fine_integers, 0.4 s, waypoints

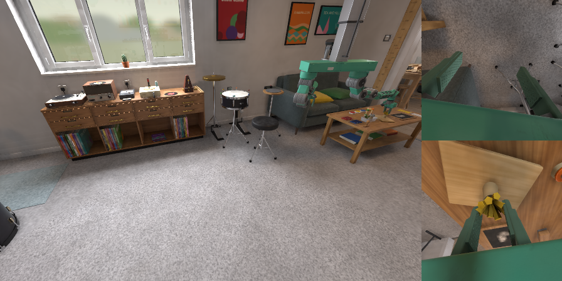R 217 -903 84, 7 -23 -97, 96 29 0, 38. L 329 -16 149, 0 0 -100, 0 100 0, 104. Base. Camera -1772 1131 899, 86 2 -51, 2 -100 -2
21657,-90334,8355,17435,23623,-2201,3757,32935,-1604,14945,-1,31415,-1,10400,0,0,0

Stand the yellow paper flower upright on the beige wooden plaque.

21635,-90299,8048,17372,23527,-2238,3366,32932,-1631,14931,-6,31415,-3,10400,7,25,2
